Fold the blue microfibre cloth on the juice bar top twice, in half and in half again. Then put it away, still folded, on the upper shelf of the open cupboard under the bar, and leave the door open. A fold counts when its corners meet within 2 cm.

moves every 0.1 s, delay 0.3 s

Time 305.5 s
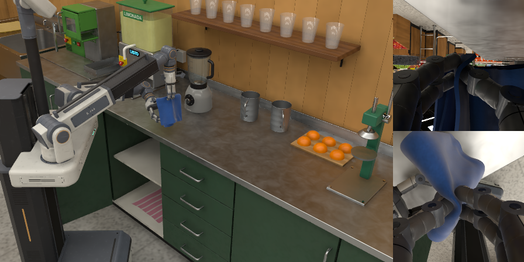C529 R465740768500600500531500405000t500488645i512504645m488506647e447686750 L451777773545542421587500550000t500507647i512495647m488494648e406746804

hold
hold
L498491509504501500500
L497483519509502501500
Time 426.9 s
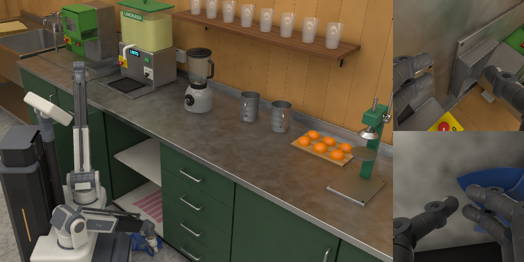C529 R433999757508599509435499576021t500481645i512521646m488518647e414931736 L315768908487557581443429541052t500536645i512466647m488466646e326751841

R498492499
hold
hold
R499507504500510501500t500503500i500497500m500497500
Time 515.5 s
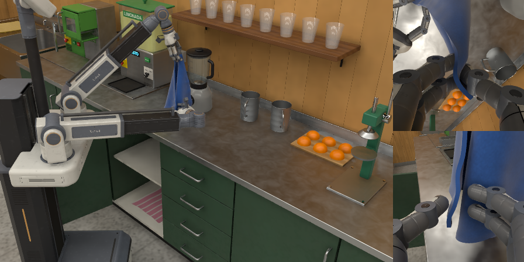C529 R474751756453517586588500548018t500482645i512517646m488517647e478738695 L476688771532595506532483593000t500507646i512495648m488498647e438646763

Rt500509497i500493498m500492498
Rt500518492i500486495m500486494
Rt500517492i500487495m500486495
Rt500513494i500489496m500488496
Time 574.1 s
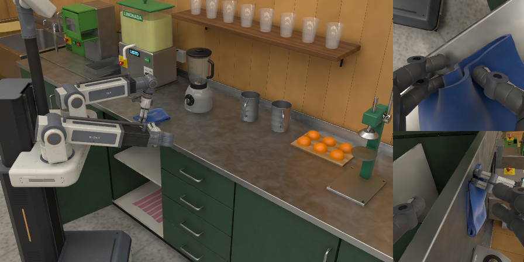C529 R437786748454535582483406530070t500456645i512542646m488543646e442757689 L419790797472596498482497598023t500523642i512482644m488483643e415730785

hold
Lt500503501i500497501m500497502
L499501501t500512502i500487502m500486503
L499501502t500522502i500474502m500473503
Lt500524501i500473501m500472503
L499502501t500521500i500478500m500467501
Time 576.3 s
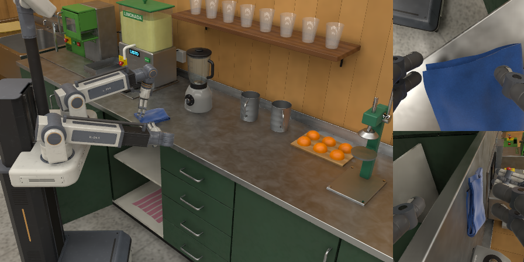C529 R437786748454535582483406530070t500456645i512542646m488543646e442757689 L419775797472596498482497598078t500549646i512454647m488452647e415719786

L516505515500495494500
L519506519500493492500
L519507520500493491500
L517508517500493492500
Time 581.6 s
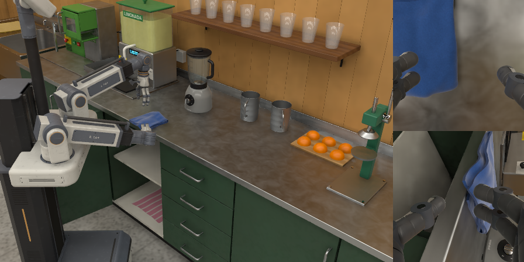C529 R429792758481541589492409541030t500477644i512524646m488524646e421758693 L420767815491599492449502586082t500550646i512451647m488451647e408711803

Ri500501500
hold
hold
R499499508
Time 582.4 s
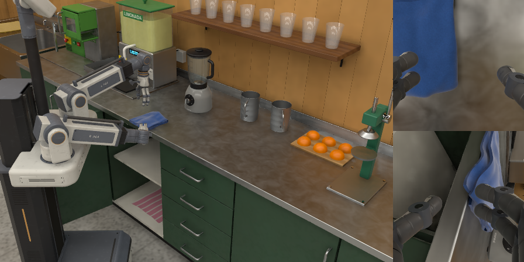C529 R428793764491544589496410544034t500474645i512525647m488524647e413757697 L420767815491599492449502586082t500550646i512451647m488451647e408711803

R498496515
R499493509
R499492505
R500494502
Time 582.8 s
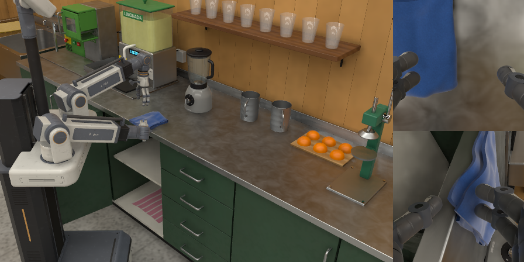C529 R427793773490544589495410544034t500474645i512525647m488524647e414757704 L420767815491599492449502586082t500550646i512451647m488451647e407711803

hold
hold
hold
R499499499
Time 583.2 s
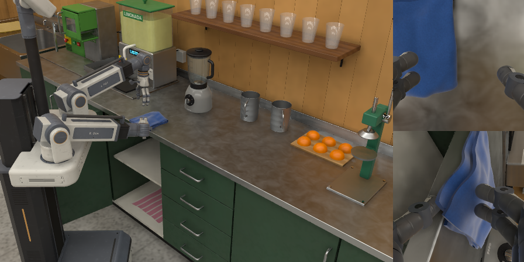C529 R427791774490544589495410544034t500474645i512525647m488524647e414756705 L420767815491599492449502586082t500550646i512451647m488451647e407711803

Rt500504500i500496500m500496500
Rt500505500i500495500m500495500
Rt500505500i500495500m500495500
Rt500505500i500495500m500495500
Rt500505500i500495500m500495500
Rt500505500i500495500m500495500
Rt500505500i500495500m500495500
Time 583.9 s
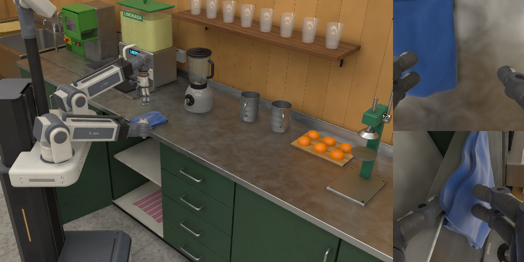C529 R427791774490544589495410544026t500478645i512521647m488521647e413756705 L420767815491599492449502586082t500550646i512451647m488451647e407711803

Rt500505500i500495500m500495500
Rt500505500i500495500m500495500
Rt500505500i500495500m500494500
Rt500505500i500495500m500494500
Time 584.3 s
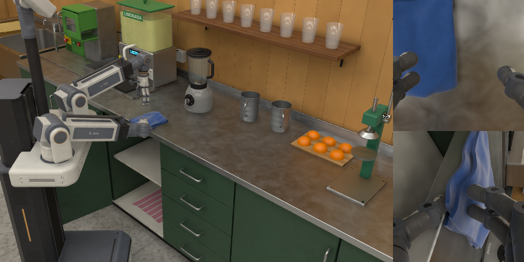C529 R427791774490544589495410544013t500484645i512515647m488515647e413756705 L420767815491599492449502586082t500550646i512451647m488451647e407711803

Rt500505500i500495500m500494500
Rt500506500i500494500m500493499
Rt500506500i500494500m500492499
Rt500502499i500493499m500491498
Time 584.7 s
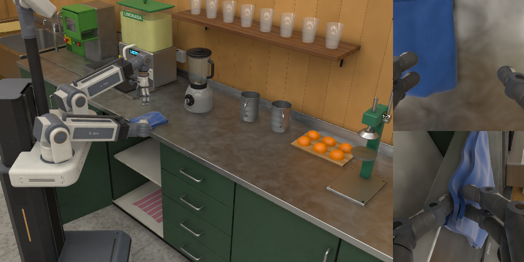C529 R427791774490544589495410544005t500489646i512511647m488511647e413756705 L420767815491599492449502586082t500550646i512451647m488451647e407711803

Ri500491498m500496498
Rt500510496i500493497m500492496
Rt500519492i500488494m500486493
Rt500527486i500482490m500480490
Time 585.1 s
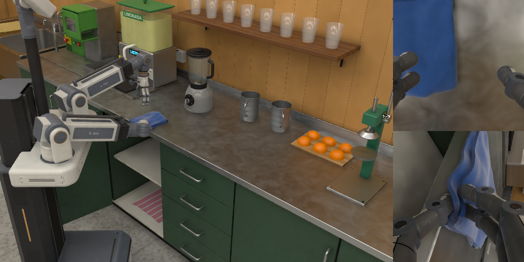C529 R427791774490544589495410544002t500489648i512508648m488509649e413756705 L420767815491599492449502586082t500550646i512451647m488451647e407711803

Rt500527485i500480489m500478489
hold
hold
R500496500497500499500
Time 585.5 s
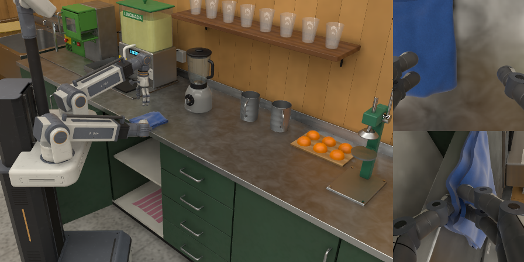C529 R427791774490544589495410543000t500491647i512506647m488508648e413756705 L420767815491599492449502586082t500550646i512451647m488451647e407711803

R501492500493500499500
R502487501492501499500
R502485501492501499500
R502484501492500499500
R503483502492500499500i500481490
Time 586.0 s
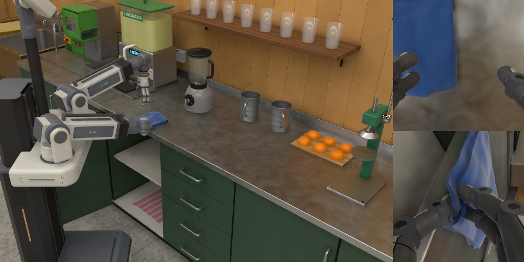C529 R427789774491549586494413549000t500491647i512506647m488508648e413753706 L420767815491599492449502586082t500550646i512451647m488451647e407711803

R504484503491500499500
R505484503489500499500
R507484504488500499500
R508484505488500499500
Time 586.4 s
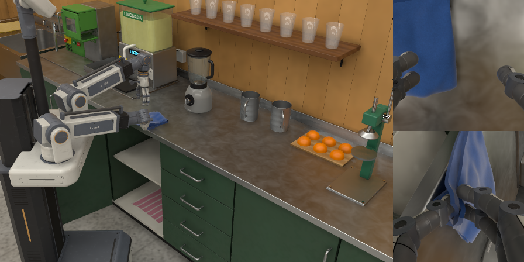C529 R429782775492561579493421561000t500491647i512506647m488507648e414741711 L420767815491599492449502586082t500550646i512451647m488451647e407711803

R508485505489500499500
R507487504489500499500
R506490503488500499500
R504492502489500498500
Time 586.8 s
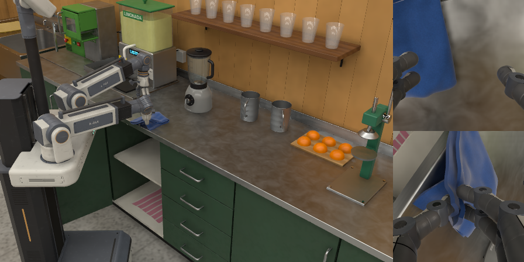C529 R432777777493573568492431572000t500491647i512506647m488507648e417733717 L420767815491599492449502586082t500550646i512451647m488451647e407711803

R501495501493500499500
R500498500
hold
hold
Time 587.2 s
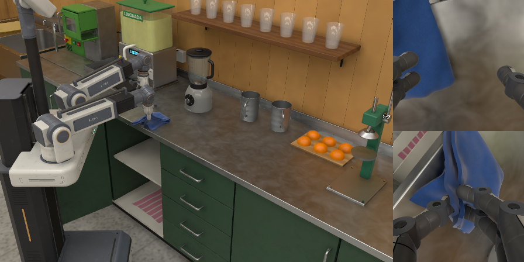C529 R434774778495583556491444582000t500491647i512506647m488507647e419724726 L420767815491599492449502586082t500550646i512451647m488451647e407711803

hold
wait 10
R500498499 L496498502499501497500t500503500i500497500m500497500
R500496500499500500500 L492498506497502494500t500511500i500489500m500489500
R500494501498500500500 L485498512495503491500t500519500i500481500m500481500
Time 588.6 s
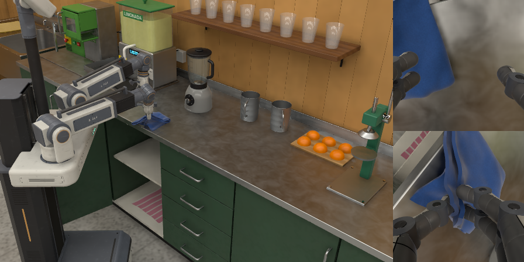C529 R435774778494583555491444583000t500491647i512506647m488507647e420723727 L420767815491599492449502586082t500550646i512451647m488451647e407711803

R501493502 L480497516494504487500t500521500i500479500m500479500
R502493502499500500500 L476497518493506484500
R502492502498500500500 L475498519493507483500i500492500m500492500
R503490504497501499500 L475498518494507483500t500503500
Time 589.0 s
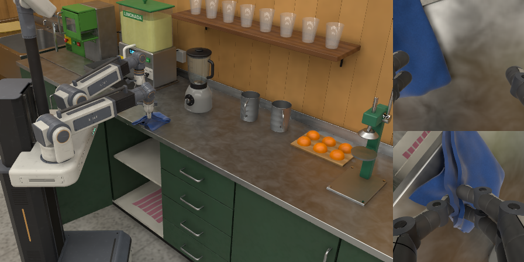C529 R435772779494584554491446584000t500491647i512506647m488507647e420722728 L416767818500599487453512587109t500564646i512438647m488437647e401711807

R505488506496501499500 L476499515496507484500
R507487509496502500500 L476500511497507485500
R509486511495502500500 L476502509498507486500
R510483513495502500500 L475505508499508486500
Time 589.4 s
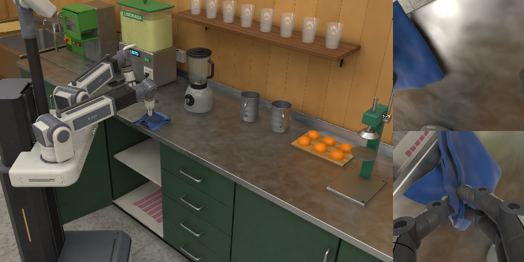C529 R437769781495586550492449586000t500491647i512506647m488507647e422717732 L405767827525593475469532589126t500575646i512425647m488425647e379713820

R511482514495502499500 L475507508500508486500
R511483515496502499500 L476508507500507487500
R510484514496502500500 L479507506501506488500
R510486512495502500500 L484505503501505491500
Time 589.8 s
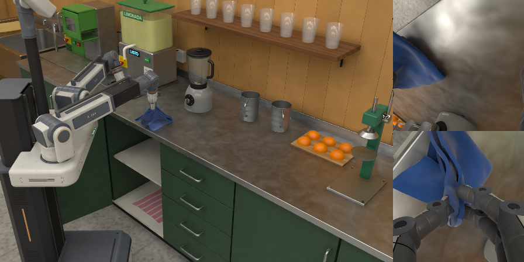C529 R441762787497590544494456590000t500491647i512506647m488507647e426711741 L395769831541586469487539591126t500576646i512426647m488426647e363719826

R508487510495502499500 L489503501500503494500
R506490508496502499500 L495501500500502497500
R503493505496502500500
hold
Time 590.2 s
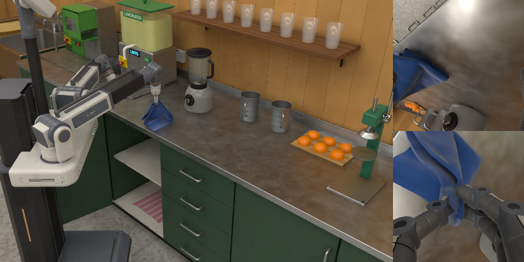C529 R446757792499593538497462592000t500491647i512506647m488507647e430704750 L389771833551579466500540592126t500576646i512426647m488426647e354724829

hold
R500498498
hold
hold
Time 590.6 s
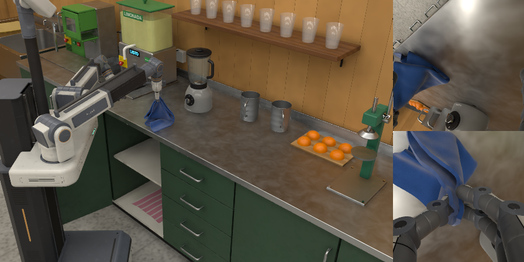C529 R446755794499594534498466594000t500491647i512505647m488507647e430702753 L388772833551579465501540592126t500576646i512426647m488426647e353724829

hold
R500499498
hold
R500499498
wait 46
R498501497502500500500
R496503495503499500500
R492506492504499500500
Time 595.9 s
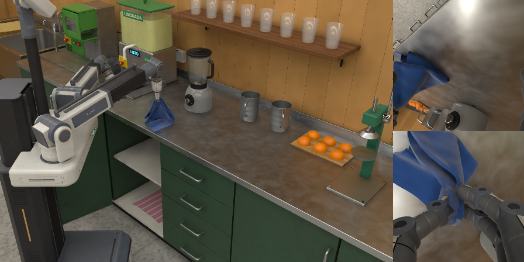C529 R447755794500594535498465594000t500491647i512505647m488507647e431702753 L388772833551579465501540592126t500576646i512426647m488426647e353724829

R490509490505499500500
R488513488505499500500
R487514487505498500500
R488514487505498500500
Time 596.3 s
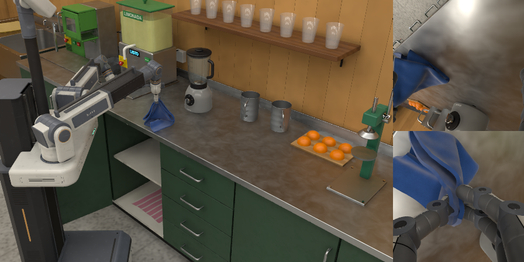C529 R444758791499592540497460592000t500491647i512506647m488507647e428706748 L388772833551579465501540592126t500576646i512426647m488426647e353724829

R489514488505499501500
R491514489505499501500
R492515490506499500500
R493516490506499500500
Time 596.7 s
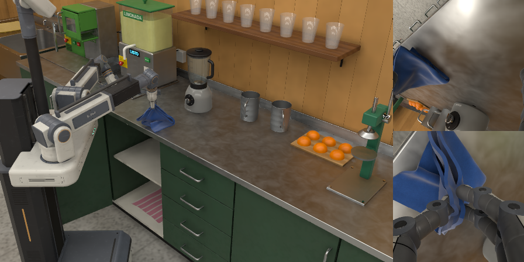C529 R439765786498589546495454588000t500491647i512506647m488507647e423713739 L388772833551579465501540592126t500576646i512426647m488426647e353724829

R493517490506500501500
R495516490506500501500
R497515491506499500500
R499514492505499500500
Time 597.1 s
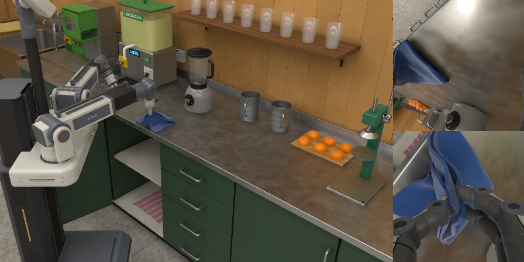C529 R436772783496584554495446584000t500491647i512506647m488507647e420721732 L388772833551579465501540592126t500576646i512426647m488426647e353724829

R499514492504500500500
R500512493504500500500
R500511493503500500500
R501508494503500500500
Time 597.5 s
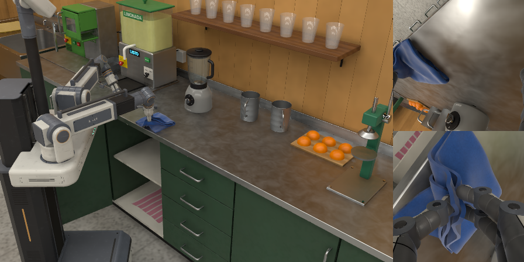C529 R435779780496580560494440580000t500491646i512506647m488507647e419729725 L388772833551579465501540592126t500576646i512426647m488426647e353724829

R500505496503500500500
R500502498
hold
hold
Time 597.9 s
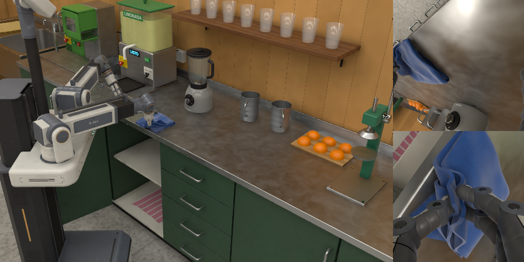C529 R435783778496577563494436577000t500491646i512506647m488507648e419733722 L388772833551579465501540592126t500576646i512426647m488426647e353724829

hold
R499499496503500500500
R499500493505501501500
R500501489506501501500
R500501487507500500500
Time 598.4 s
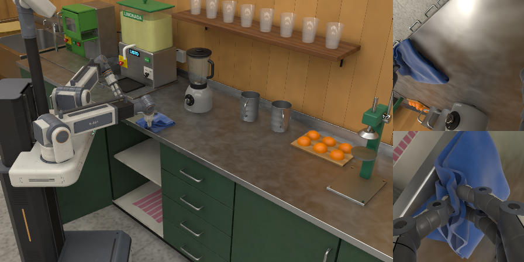C529 R435783778496577564494436577000t500491646i512506647m488507648e419734722 L388772833551579465501540592126t500576646i512426647m488426647e353724829

R499501484507500500500
R499502483506501500500
R499503484506501501500
R500503486506500501500
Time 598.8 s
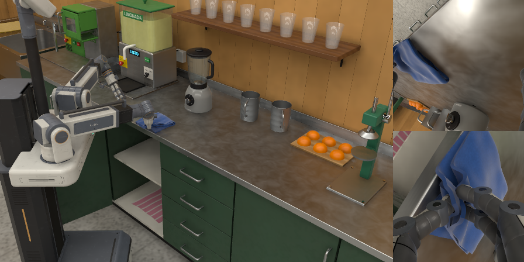C529 R435784773496570571495429570000t500491646i512506647m488507648e418737715 L388772833551579465501540592126t500576646i512426647m488426647e353724829

R500505488506500500500
R500507489506501500500
R501509489506501500500
R502510490507501500500
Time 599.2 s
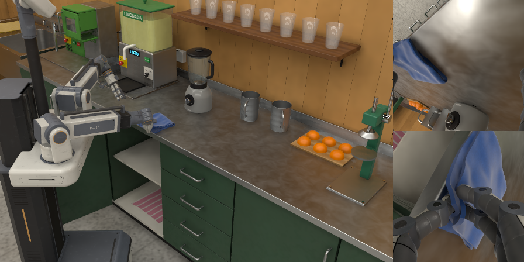C529 R435785767495564577497423564000t500492646i512506647m488507648e417741707 L388772833551579465501540592126t500576646i512426647m488426647e353724829

R501509492507501501500
R500507494506501501500
R500503497
hold
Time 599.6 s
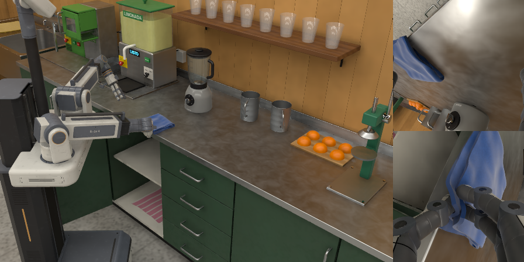C529 R435790763496555583498417555000t500492646i512506647m488507648e417749699 L388772833551579465501540592126t500576646i512426647m488426647e353724829

hold
R500499499 L500499499
R500500499
Re500500500 L500500499e500499499
Re500498500 Le500498499
Re501497500 Le500497499
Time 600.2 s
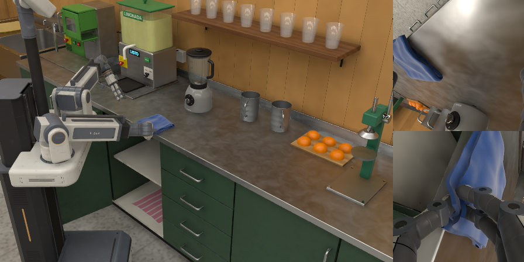C529 R435791763496553585499415553000t500492646i512506647m488507648e417751698 L388772833551579465501540592126t500576646i512426647m488426647e353724829

Re501498500 Le500497499
Re501497500 Le500496499
R500499499e501497501 Le500495499
Re501497501 Le500496499
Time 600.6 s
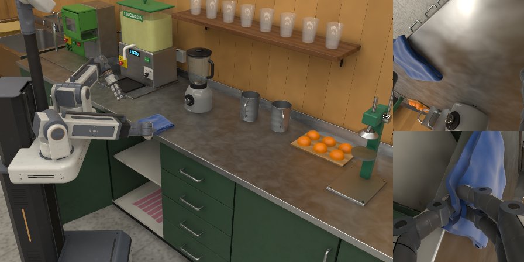C529 R435791763496553585499415553000t500492646i512506647m488507648e417750698 L388772833551579465501540592126t500576646i512426647m488426647e354724829

Re500498500 L499498499e501497500
R500498499
Re500499500 L500498499e500498499
hold
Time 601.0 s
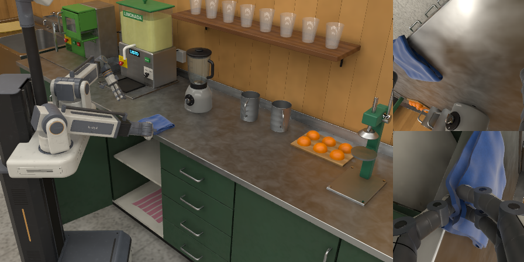C529 R435791763496553585499415553000t500492646i512506647m488507648e417749698 L388772833551579465501540592126t500576646i512426647m488426647e354722829

hold
hold
hold
Rt500524487i500483491m500481490
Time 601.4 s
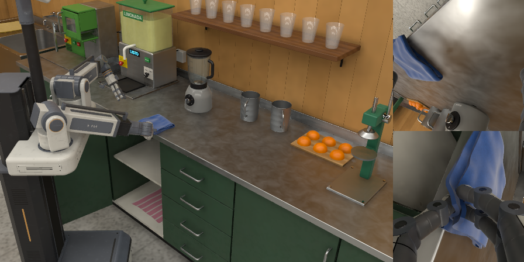C529 R435791763496553585499415553000t500492646i512506647m488507648e418748699 L388772833551579465501540592126t500576646i512426647m488426647e353721829

Rt500512492i500494495m500492494
Rt500492498i500510499m500509498
Rt500482499i500517499m500516499
Rt500480500i500520500m500519500
hold
Rt500494500i500507500m500507500
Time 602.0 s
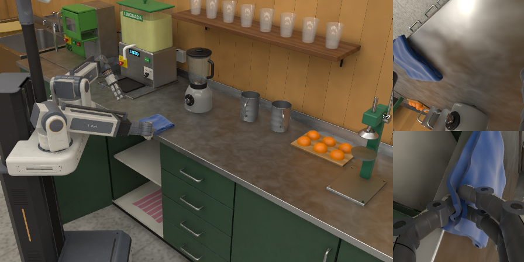C529 R435791763496553585499415553004t500489644i512510646m488511646e418748699 L388772833551579465501540592126t500576646i512426647m488426647e354721829

Rm500501500
hold
R500501500
R499502499501500500500
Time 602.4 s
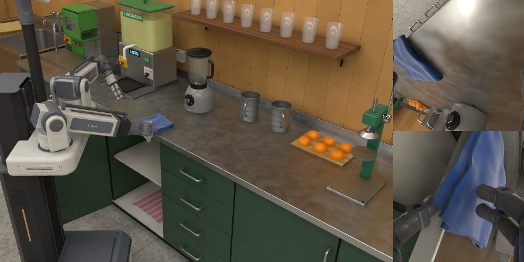C529 R435791763496553585499415553037t500472645i512527646m488527647e418748699 L388772833551579465501540592126t500576646i512426647m488426647e354721829

R499502495504500500500
R499501491507501499500
R498502489508501499500
R497502488508501500500
